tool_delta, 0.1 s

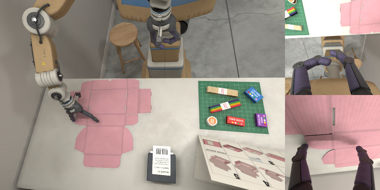R -430 751 144, 8 92 -38, 99 -12 -7, 126, tips 0 -76 146, 0 74 146. L 6 484 376, 0 100 0, -100 0 8, 0, tips 0 0 146, 0 -11 108. Base. Camera 1573, -14 93 34, 99 15 0

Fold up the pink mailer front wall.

R500509501500500500500t500502500i500499500 L500500500500500500500t500500500i500500501 B500500500
